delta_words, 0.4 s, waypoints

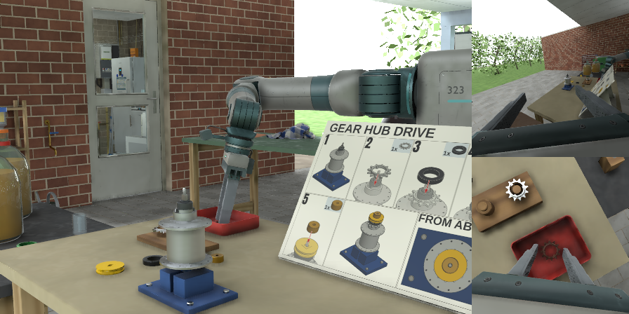R -36 313 1298, -22 97 -3, -11 1 99, 65. L 549 31 535, -97 10 20, 20 -4 98, 128. Base. Camera 333, 0 12 99, 100 1 0

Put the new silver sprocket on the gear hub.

R left 2 up 46 near 2 ccw 1 L right 0 tipaway 0 B500500500
